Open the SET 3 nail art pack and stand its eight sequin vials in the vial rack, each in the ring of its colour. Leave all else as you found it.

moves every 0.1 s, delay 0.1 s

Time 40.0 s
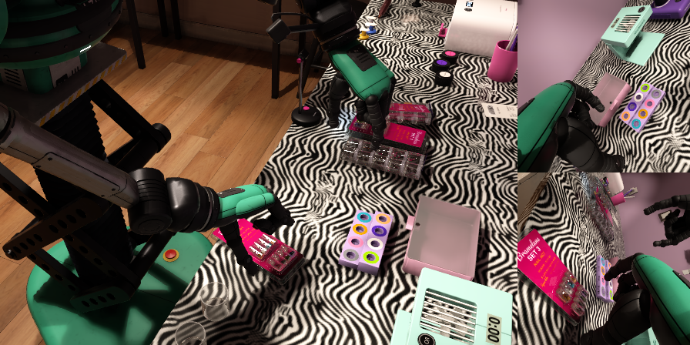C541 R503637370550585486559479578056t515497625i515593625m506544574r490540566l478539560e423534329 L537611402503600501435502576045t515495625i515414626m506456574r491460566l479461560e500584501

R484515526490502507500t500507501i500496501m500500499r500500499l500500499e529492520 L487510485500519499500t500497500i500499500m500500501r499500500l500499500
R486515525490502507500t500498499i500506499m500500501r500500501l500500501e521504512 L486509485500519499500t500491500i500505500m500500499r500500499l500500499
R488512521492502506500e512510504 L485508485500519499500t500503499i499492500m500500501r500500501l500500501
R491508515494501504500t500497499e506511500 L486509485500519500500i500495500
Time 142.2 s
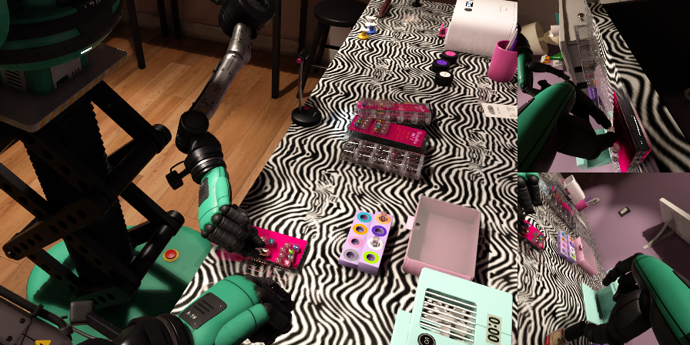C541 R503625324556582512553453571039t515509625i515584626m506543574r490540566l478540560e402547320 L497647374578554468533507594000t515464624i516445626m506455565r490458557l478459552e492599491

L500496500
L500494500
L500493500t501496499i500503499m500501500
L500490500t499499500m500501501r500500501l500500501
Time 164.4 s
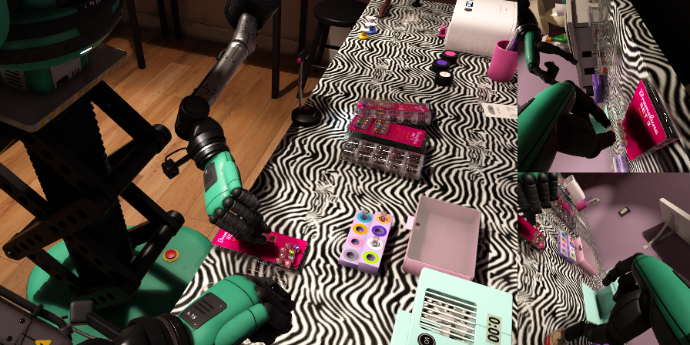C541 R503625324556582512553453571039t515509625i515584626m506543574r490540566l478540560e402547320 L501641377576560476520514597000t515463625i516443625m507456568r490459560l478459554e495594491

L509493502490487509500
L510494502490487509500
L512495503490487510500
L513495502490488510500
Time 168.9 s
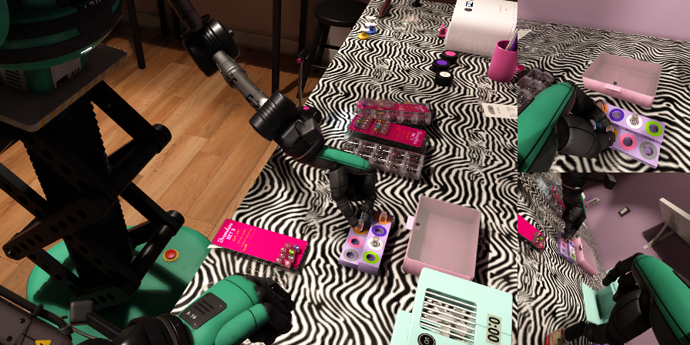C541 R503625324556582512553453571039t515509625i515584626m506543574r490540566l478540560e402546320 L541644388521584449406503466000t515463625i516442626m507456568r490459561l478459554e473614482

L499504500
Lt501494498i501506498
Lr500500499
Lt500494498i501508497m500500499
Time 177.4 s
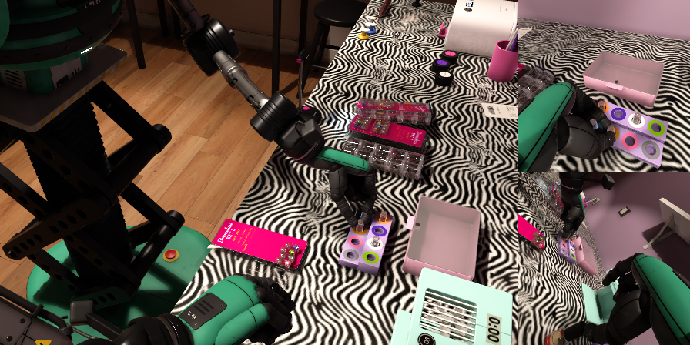C541 R503625324556582512553453571039t515509625i515584626m506543574r490540566l478540560e402547320 L541645388521584450406503466000t515463624i516443625m507456567r490458560l479459554e473614482

hold
hold
hold
Lt500497500i500502500
Lt500501500i500501500
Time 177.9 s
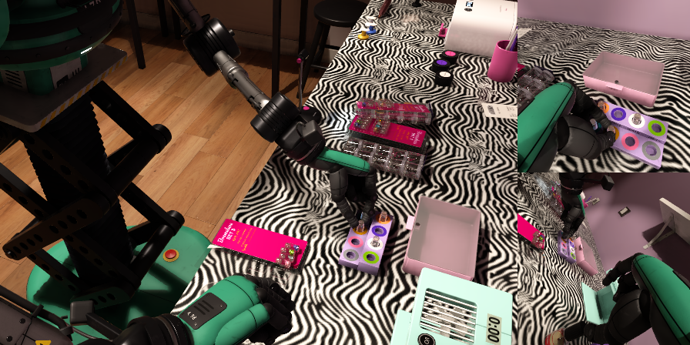C541 R503625324556582512553453571039t515509625i515584626m506543574r490540566l478540560e402547320 L541645388521584450406503466000t515463624i516443625m507456567r490458560l479459554e473614482

Li500499500
Lt500502499i500499499
Lt500502500i500497500
Lt500502500
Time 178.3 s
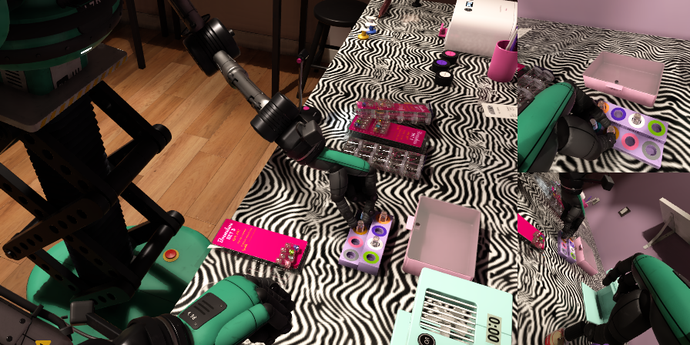C541 R503625324556582512553453571039t515509625i515584626m506543574r490540566l478540560e402547320 L541645388521584450406503466002t515465624i516442625m507456567r490458560l479459554e473614482

Lt500502500m500500501r500500501
Li499498500m500500502r500501503l500500502
Lr500502503
Lm500500502r500502503l500500503
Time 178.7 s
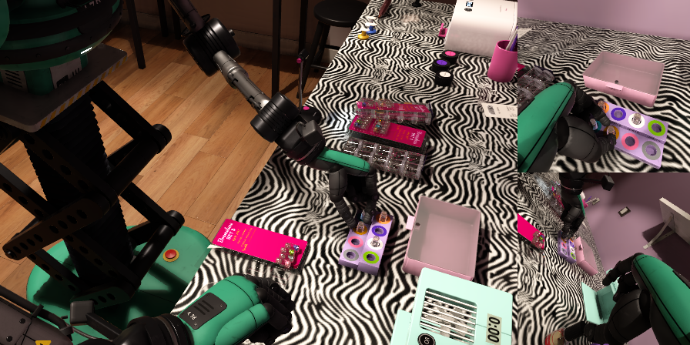C541 R503625324556582512553453571039t515509625i515584626m506543574r490540566l478540560e402547320 L541645388521584450406503466005t515468624i516439625m507456569r490459562l479459555e473614482

Lm500500502r500500502
Lr500500502l500502503
Lm499500502r500500502
L500499500m499500502
L500496500m500500502
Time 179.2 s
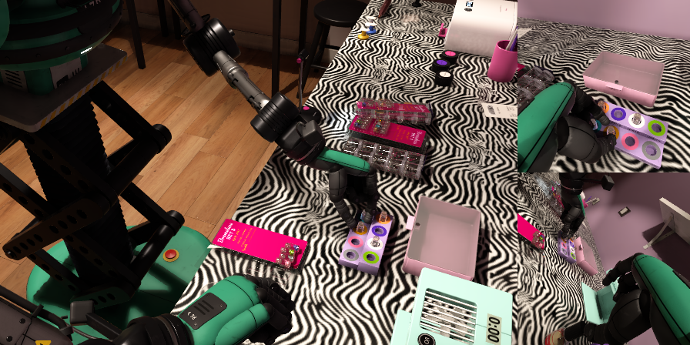C541 R503625324556582512553453571039t515509625i515584626m506543574r490540566l478540560e402547320 L541645388521584450406503466006t515468624i515438626m506456572r491460566l479461559e473614482

L500493500m500500502
L499490500
L499487500501502500500
L499485500502505498500m500501501
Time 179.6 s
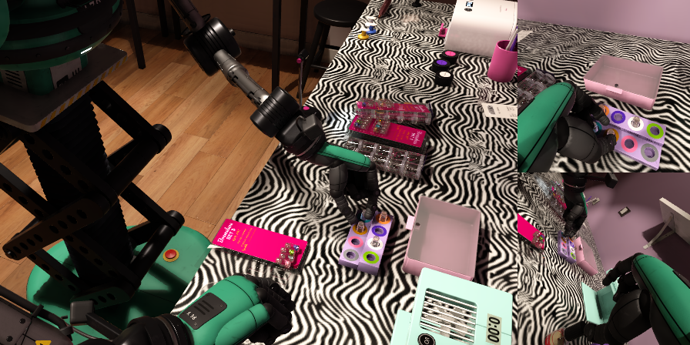C541 R503625324556582512553453571039t515509625i515584626m506543574r490540566l478540560e402547320 L541641388520584450406503467006t515468624i515438626m506456573r491460566l479461559e474614482

L498487499504509496500
L497492499506513494500
L497494498507515493500
L497496498507515492500e511494512
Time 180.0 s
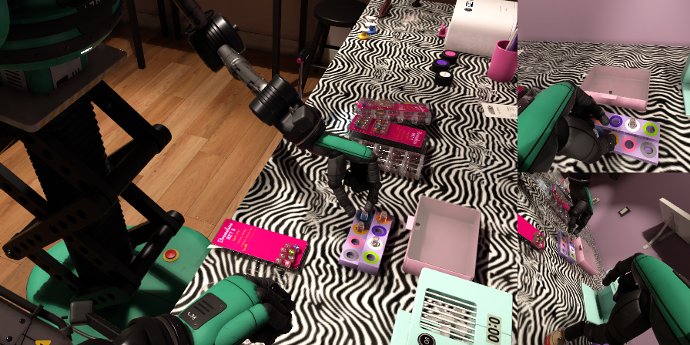C541 R503625324556582512553453571039t515509625i515584626m506543574r490540566l478540560e402547320 L540637388519586453402511481005t515468624i515438626m506457574r491460566l479461559e476613485

L495496496507516492500
L494497497508516493500
L493496496508516493500
L492497496507516493500
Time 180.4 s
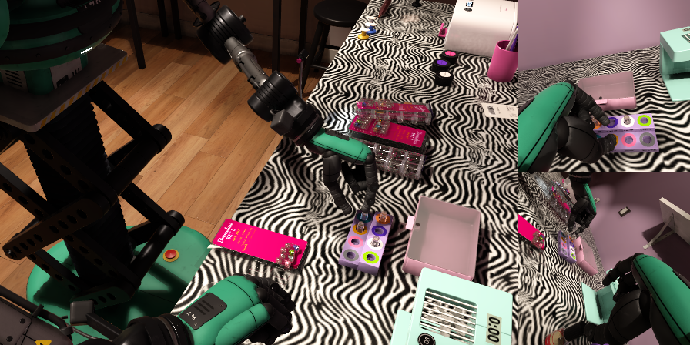C541 R503625324556582512553453571039t515509625i515584626m506543574r490540566l478540560e402547320 L538636386518589459403524508005t515468624i515438626m506457574r491460566l479461559e481610490

L492497496507515493500
L491497496507515492500
L491498496507516492500
L491499495508516493500
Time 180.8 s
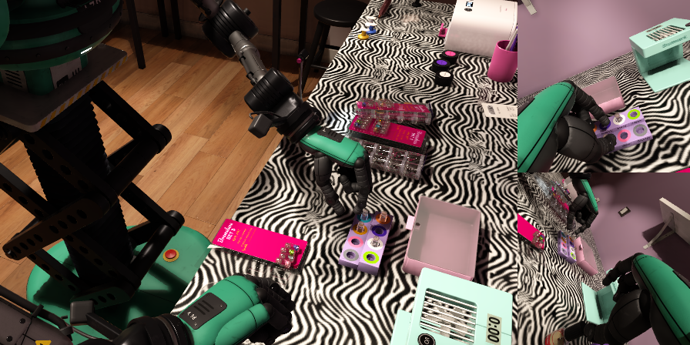C541 R503625324556582512553453571039t515509625i515584626m506543574r490540566l478540560e402547320 L534635385520591465411532533005t515468624i515438626m506457574r491460566l479461559e483608493

L491498495508516493500
L490499495507516493500
L489500495507515493500e510490505
L489500495507515493500
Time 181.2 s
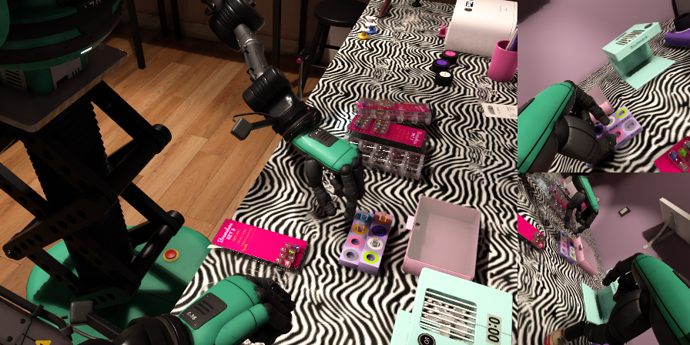C541 R503625324556582512553453571039t515509625i515584626m506543574r490540566l478540560e402547320 L530635383522593471425535556005t515468624i515438626m506457574r491460566l479461559e487604495

L490499495507516493500
L490500495508516493500
L490501495508516493500
L490500495507516493500
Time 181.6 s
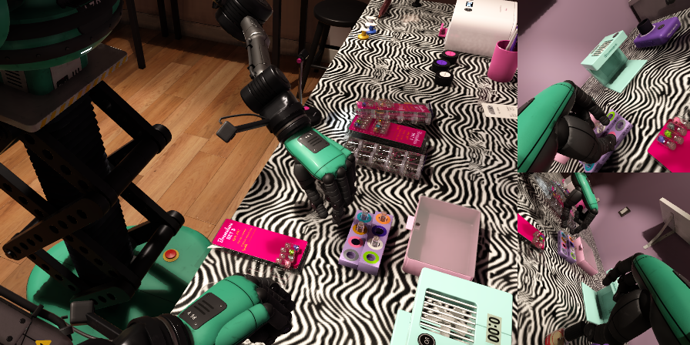C541 R503625324556582512553453571039t515509625i515584626m506543574r490540566l478540560e402547320 L526635381526594476441535573005t515468624i515438626m506457574r491460566l479461559e490601496

L490501495507515493500
L490502495507515492500
L491502496507516492500
L492503497508516493500
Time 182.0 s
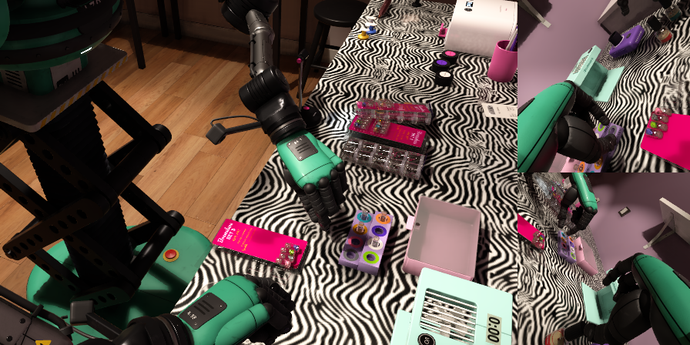C541 R503625324556582512553453571039t515509625i515584626m506543574r490540566l478540560e402547320 L523636379531593479463532587005t515468624i515438626m506457574r491460566l479461559e493597495

L492503496508516493500
L492503496507515493500e510483495
L493503497507515493500
L493503498508516493500
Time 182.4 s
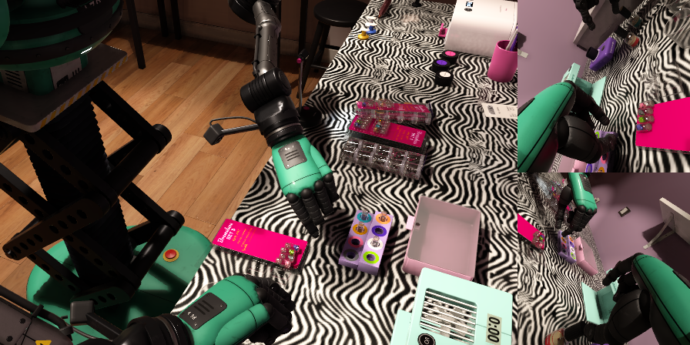C541 R503625324556582512553453571039t515509625i515584626m506543574r490540566l478540560e402547320 L519637377537591483490523597005t515468624i515438626m506457574r491460566l479461559e498589493

L493504498508516493500
L495504498508515493500
L496505499507516493500
L497505499507516493500
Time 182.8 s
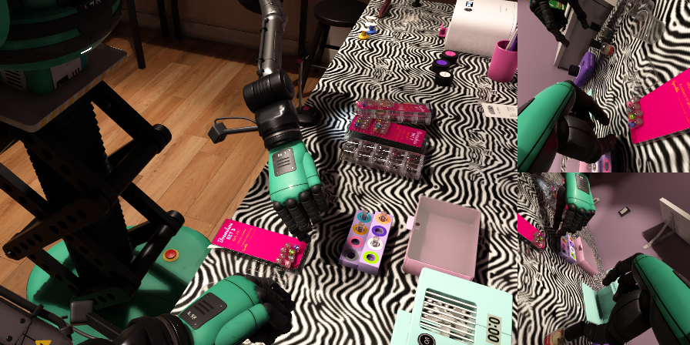C541 R503625324556582512553453571039t515509625i515584626m506543574r490540566l478540560e402547320 L517639376542589484512512599005t515468624i515438626m506457574r491460566l479461559e500584491

L498505500507514494500
L499505500506512495500
L499506500504508497500
L499507500
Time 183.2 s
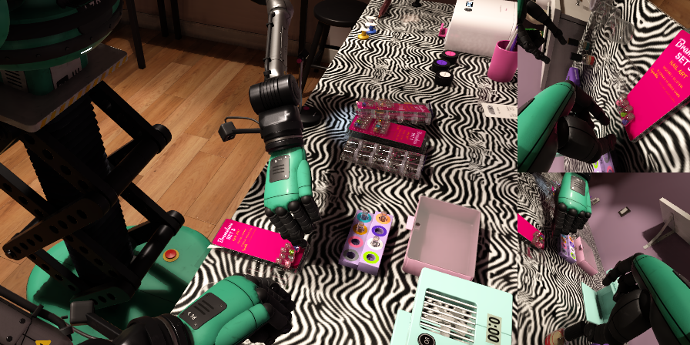C541 R503625324556582512553453571039t515509625i515584626m506543574r490540566l478540560e402547320 L517641376547587483532501595005t515468624i515438626m506457574r491460566l479461559e502578488

L499506500
L500503501500500500500
hold
hold
hold
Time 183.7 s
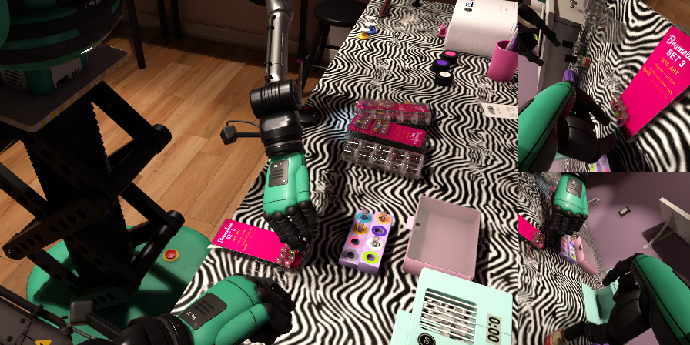C541 R503625324556582512553453571039t515509625i515584626m506543574r490540566l478540560e402547320 L517643376547587483533500594005t515468624i515438626m506457574r491460566l479461559e502578487

L500502499
L500505499
L499506499
L499505500
L498503500
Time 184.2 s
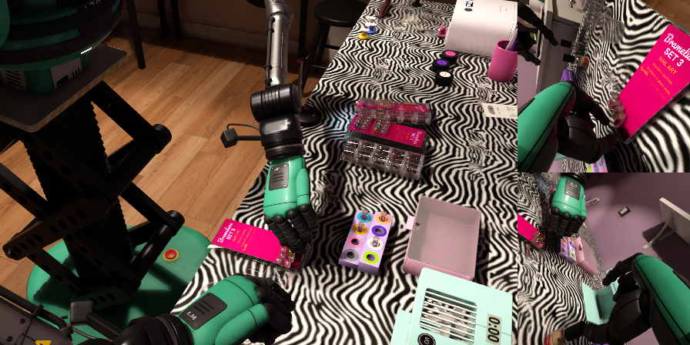C541 R503625324556582512553453571039t515509625i515584626m506543574r490540566l478540560e402547320 L517645376547587483533500594005t515468624i515438626m506457574r491460566l479461559e502579487

L497501501
L496500501
L496500502
L495500503
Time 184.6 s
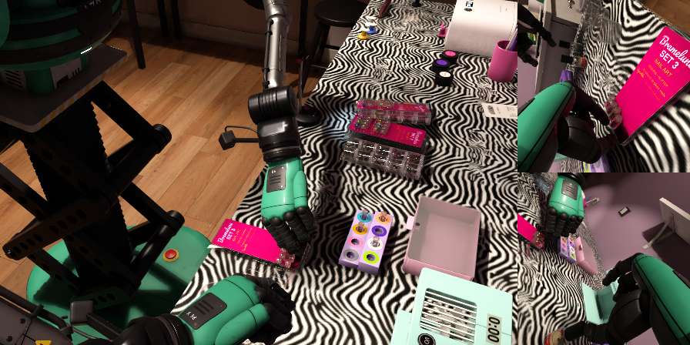C541 R503625324556582512553453571039t515509625i515584626m506543574r490540566l478540560e402547320 L516646376547587483533500594005t515468624i515438626m506457574r491460566l479461559e502580487

L495500503
L494500503
L494499502
L495499501
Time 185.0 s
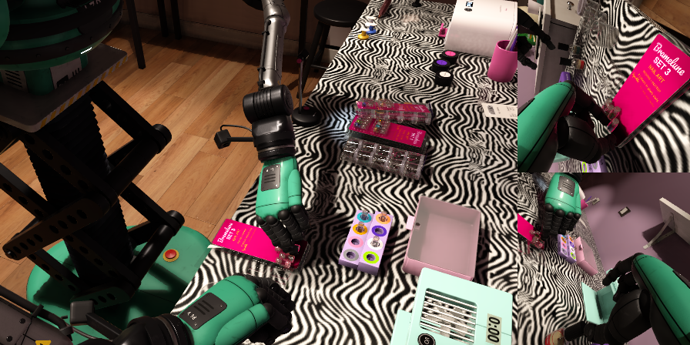C541 R503625324556582512553453571039t515509625i515584626m506543574r490540566l478540560e402547320 L514646377547587483533500594005t515468624i515438626m506457574r491460566l479461559e501581488

L497499501
L498500501
hold
hold
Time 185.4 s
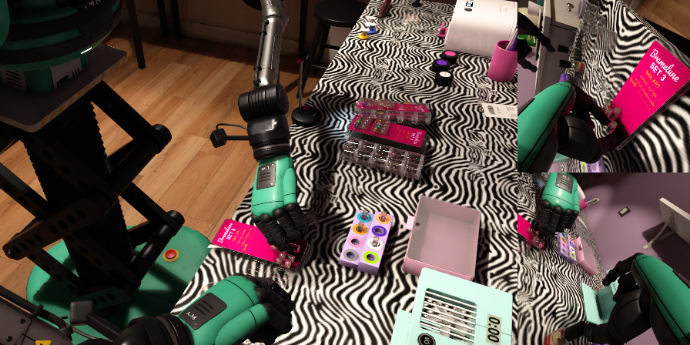C541 R503625324556582512553453571039t515509625i515584626m506543574r490540566l478540560e402547320 L512646377547587483533500594005t515468624i515438626m506457574r491460566l479461559e501581489

hold
L500497500
L500495500500500499500
L498495501499500497500
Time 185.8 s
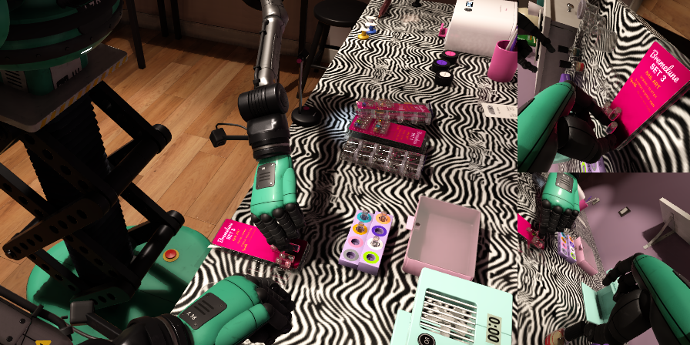C541 R503625324556582512553453571039t515509625i515584626m506543574r490540566l478540560e402547320 L512645377547586483533500594005t515468624i515438626m506457574r491460566l479461559e501581489

L495496501498500494500
L492499500496500490500
L490502500495500486500e493517505
L489503500494500485500
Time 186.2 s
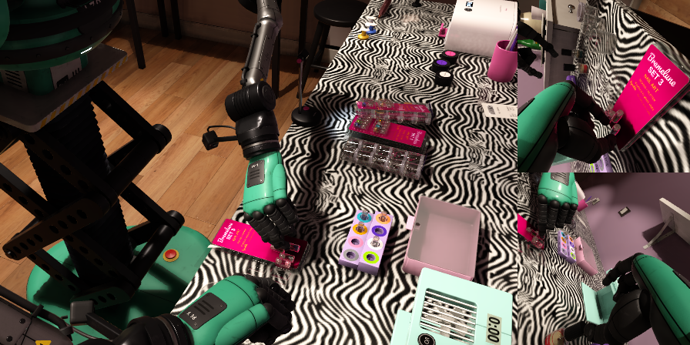C541 R503625324556582512553453571039t515509625i515584626m506543574r490540566l478540560e402547320 L510644377556580480533500594005t515468624i515438626m506457574r491460566l479461559e500584490

L489502499494500485500
L490502499494500484500
L490502499494500485500
L492503500496500488500
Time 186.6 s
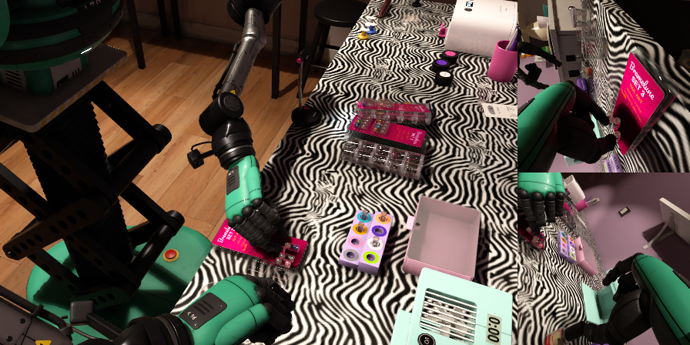C541 R503625324556582512553453571039t515509625i515584626m506543574r490540566l478540560e402547320 L506645377572564474533500594005t515468624i515438626m506457574r491460566l479461559e496592492

L494502500497500491500
L497501500498500494500
hold
hold
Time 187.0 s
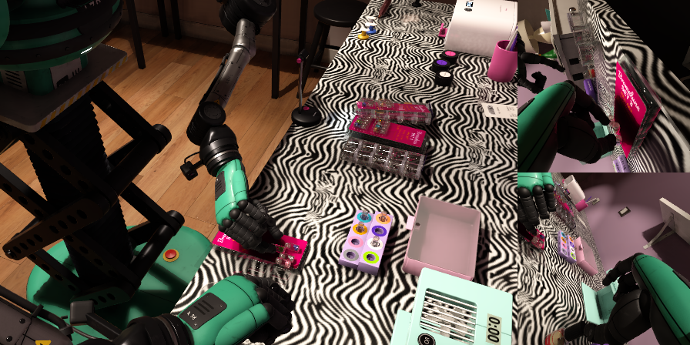C541 R503625324556582512553453571039t515509625i515584626m506543574r490540566l478540560e402547320 L505645376579554472533500594005t515468624i515438626m506457574r491460566l479461559e492598493

hold
L500502501
L500505501
L500506501
L499505500
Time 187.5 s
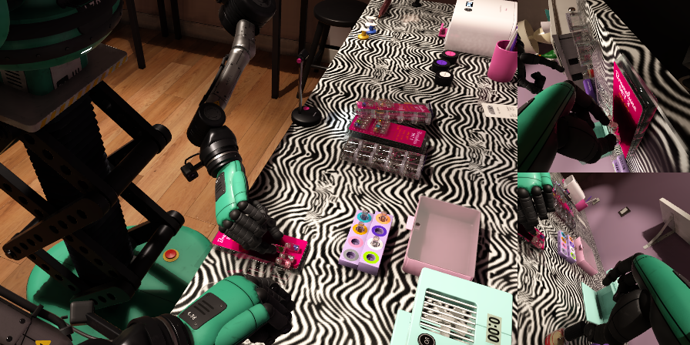C541 R503625324556582512553453571039t515509625i515584626m506543574r490540566l478540560e402547320 L505646377579554472533500594005t515468624i515438626m506457574r491460566l479461559e492599493

L499503500
L500502500
hold
hold
